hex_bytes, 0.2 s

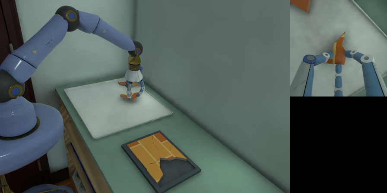R -21 577 1009, 0 100 0, 63 0 -78, 36, tips 0 -24 146, 23 13 147, -24 14 146. Base. Camera 616, 4 50 86, 100 -8 0

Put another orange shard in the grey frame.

7889177817FD802763D8F800800800800800800800800800800800800
